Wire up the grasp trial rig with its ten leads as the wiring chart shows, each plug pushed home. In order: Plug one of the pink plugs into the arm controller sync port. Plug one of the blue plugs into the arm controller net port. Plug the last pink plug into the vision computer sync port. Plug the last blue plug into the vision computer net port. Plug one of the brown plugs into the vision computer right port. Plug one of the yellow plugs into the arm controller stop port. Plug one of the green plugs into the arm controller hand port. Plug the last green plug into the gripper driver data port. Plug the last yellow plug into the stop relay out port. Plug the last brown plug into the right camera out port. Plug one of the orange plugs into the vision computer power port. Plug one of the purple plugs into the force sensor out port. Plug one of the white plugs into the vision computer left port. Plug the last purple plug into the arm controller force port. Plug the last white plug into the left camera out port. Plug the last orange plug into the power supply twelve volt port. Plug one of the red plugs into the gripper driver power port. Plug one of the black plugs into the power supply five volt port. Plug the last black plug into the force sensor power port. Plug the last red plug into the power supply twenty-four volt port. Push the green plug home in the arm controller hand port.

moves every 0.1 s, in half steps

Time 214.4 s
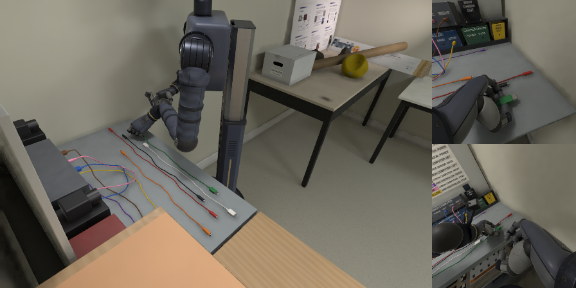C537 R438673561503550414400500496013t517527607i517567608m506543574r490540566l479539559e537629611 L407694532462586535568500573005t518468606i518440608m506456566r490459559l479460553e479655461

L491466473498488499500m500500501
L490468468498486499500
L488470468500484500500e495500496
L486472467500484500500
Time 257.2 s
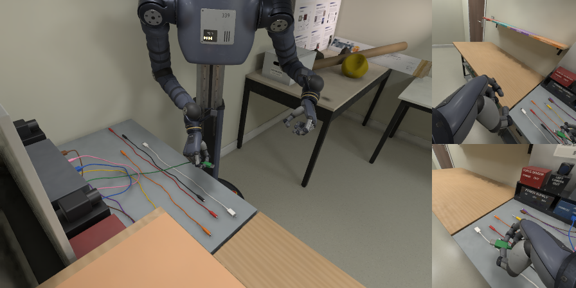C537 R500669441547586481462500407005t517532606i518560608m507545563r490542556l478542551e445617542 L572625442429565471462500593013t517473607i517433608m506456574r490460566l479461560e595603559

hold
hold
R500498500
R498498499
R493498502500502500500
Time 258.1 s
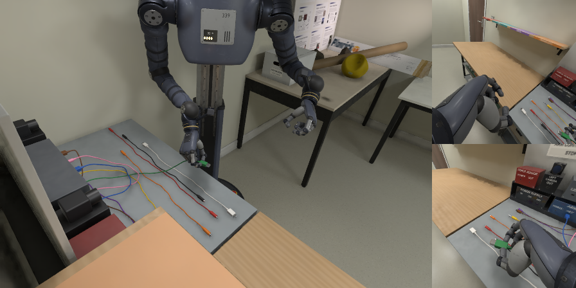C537 R495668442546586478458500409005t518532606i518560608m507545563r490542556l478542551e440617542 L572625442429565471462500593013t517473607i517433608m506456574r490460566l479461560e595603559

R453492512502514501500e462490508
R451490513502514501500e460488510
R449488511500516500500e458488509
R449488511500516500500e461486508
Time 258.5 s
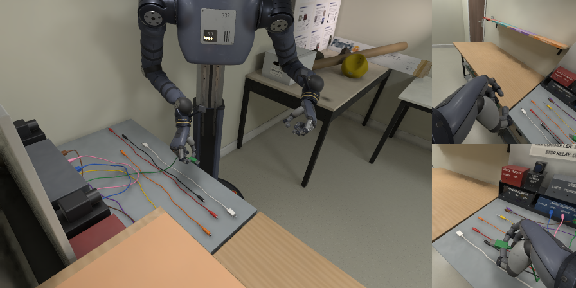C537 R484666444544586474448500415005t518532606i518560608m507545563r490542556l478542551e431614544 L572625442429565471462500593013t517473607i517433608m506456574r490460566l479461560e595603559

R449490511499516502500e472484513
R449490511499516502500
R451490513500516500500
R451490513500516500500
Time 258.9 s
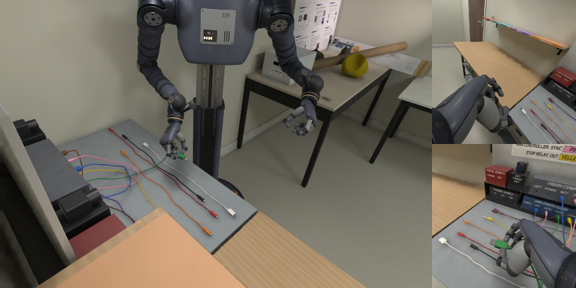C537 R473664446540586469438500422005t518532606i518560608m507545563r490542556l478542551e427610549 L572625442429565471462500593013t517473607i517433608m506456574r490460566l479461560e595603559

R450492515502516501500
R450494515502518501500e496482524
R449496513499518502500
R449496513499518502500
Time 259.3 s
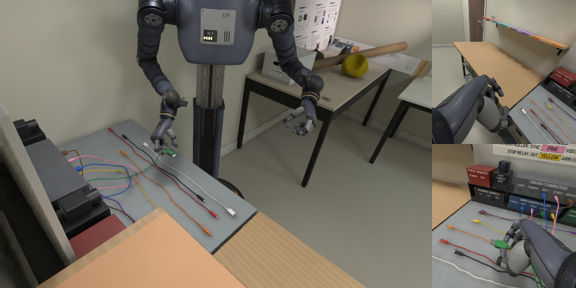C537 R462662449535587464428500430005t518532606i518560608m507545563r490542556l478542551e426606554 L572625442429565471462500593013t517473607i517433608m506456574r490460566l479461560e595603559

R453496514500520500500
R452494516500522500500e509484521
R452494516499522502500
R452496518500522500500e498484516
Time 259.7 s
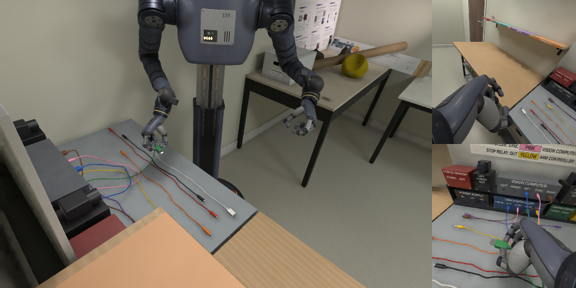C537 R451661452529587459418500443005t518532606i518560608m507545563r490542556l478542551e427602559 L572625442429565471462500593013t517473607i517433608m506456574r490460566l479461560e595603559

R453498520500524500500e485484508
R453498520500526500500
R453498518500526500500e508490515
R453500518501526502500e500492508
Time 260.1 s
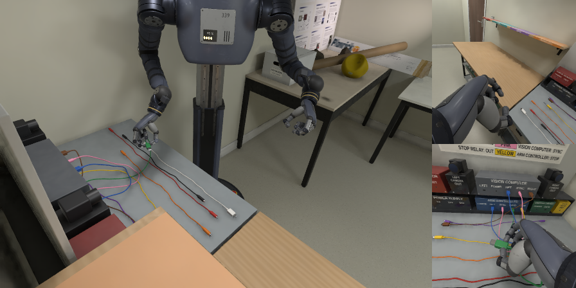C537 R440661457521586454409501459005t518532606i518560608m507545563r490542556l478542551e426599562 L572625442429565471462500593013t517473607i517433608m506456574r490460566l479461560e595603559

R455500519501524502500e489492503
R455500519500524500500e495492505
R453500518500526500500
R453500520500526500500e512494509
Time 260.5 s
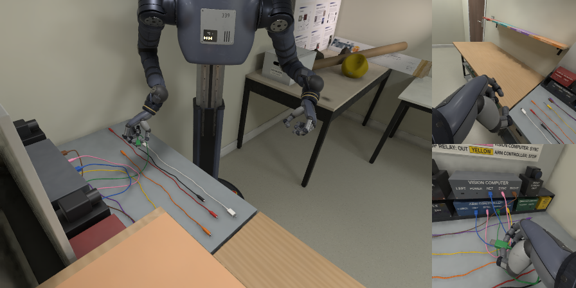C537 R429661460511587452403500477005t518532606i518560608m507545563r490542556l478542551e426597564 L572625442429565471462500593013t517473607i517433608m506456574r490460566l479461560e595603559

R454500523500526500500e496494505
R452502522500526500500e484494500
R452502518500526500500
R452504518502526501500e504500501
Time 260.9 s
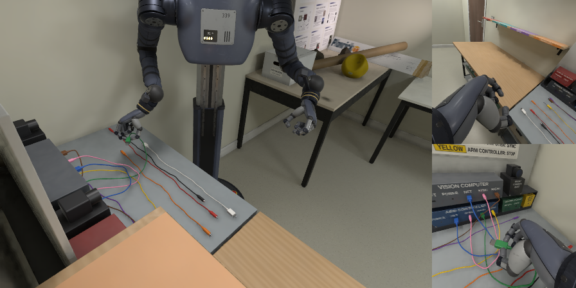C537 R419661465502587450400500497005t518532606i518560608m507545563r490542556l478542551e425596565 L572625442429565471462500593013t517473607i517433608m506456574r490460566l479461560e595603559

R453506518502526501500
R455508521499524502500
R455510521499524502500e499502498
R455510521500526500500e489504493
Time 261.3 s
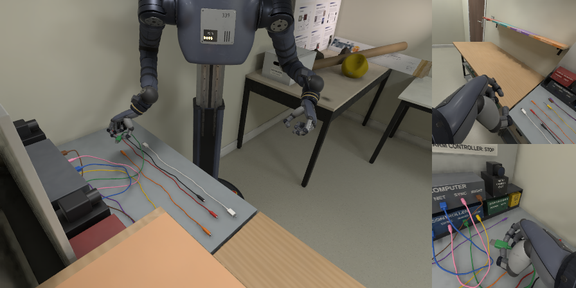C537 R408663470492587451401500515005t518532606i518560608m507545563r490542556l478542551e426596565 L573625442429565471462500593013t517473607i517433608m506456574r490460566l479461560e595603559

R455510519500526500500e486506490
R455510519500526500500
R455510519502526501500
R457510521502526501500e506510493
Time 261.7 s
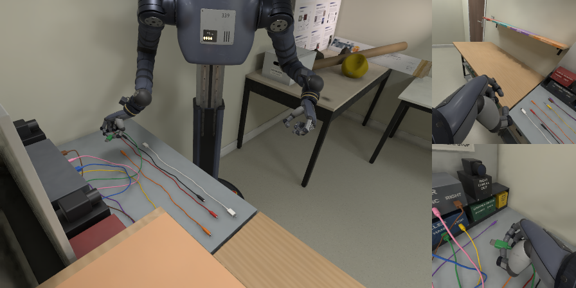C537 R398665474483587453406500534005t518532606i518560608m507545563r490542556l478542551e425598563 L572625442429565471462500593013t517473607i517433608m506456574r490460566l479461560e595603559

R456510523500526500500
R455514521500524500500
R454516516502522501500
R452516510502520501500e495516482
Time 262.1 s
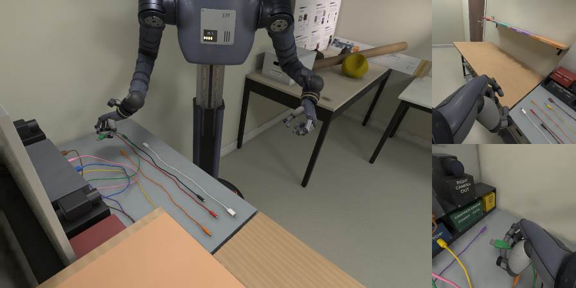C537 R388668478475587457414500551005t518532606i518560608m507545563r490542556l478542551e426600561 L572625442429565471462500593013t517473607i517433608m506456574r490460566l479461560e595603559

R451518505501518502500
R452520501501516502500
R455522498502514501500
R454524494504512501500
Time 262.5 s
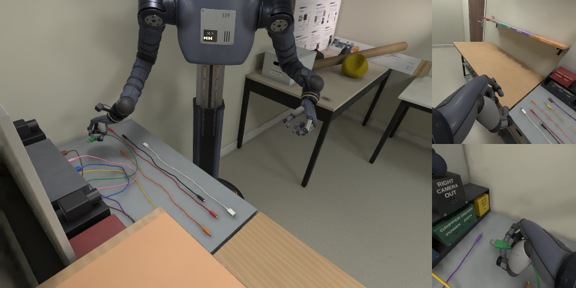C537 R377673479469587462421499561005t518532606i518560608m507545563r490542556l478542551e425604556 L572625442429565471462500593013t517473607i517433608m506456574r490460566l479461560e595603559

R455524492504510501500
R457524490503508503500
R456522486503506503500
R456522486504506501500
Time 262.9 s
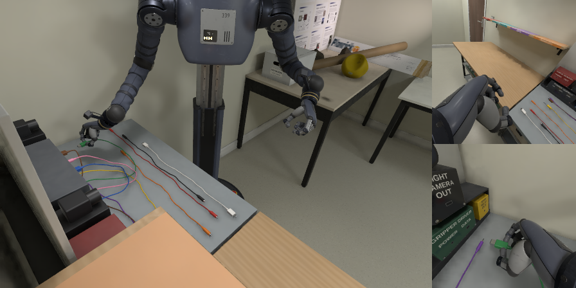C537 R367678477465587466425496566005t518532606i518560608m507545563r490542556l478542551e422609548 L572625442429565471462500593013t517473607i517433608m506456574r490460566l479461560e595603559

R456524486502506501500
R455522483502506501500
R455518482502506501500
R458516478502504501500
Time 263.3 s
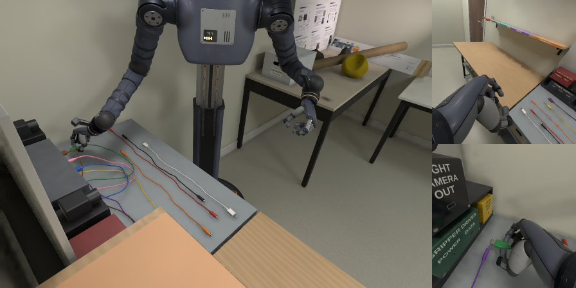C537 R357683473463588469428495569005t518532606i518560608m507545563r490542556l478542551e419612540 L572625442429565471462500593013t517473607i517433608m506456574r490460566l479461560e595603559

R459514476
R463512477e477504465
R468508479
R478506483
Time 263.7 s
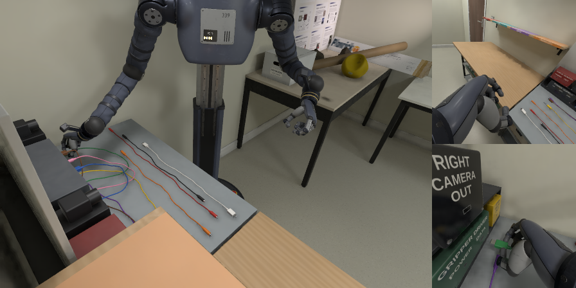C537 R349686468463588470429494570005t517532606i518560608m507545563r490542556l478542551e414614532 L572625442429565471462500593013t517473607i517433608m506456574r490460566l479461560e595603559

R487504488
R493502494
hold
hold
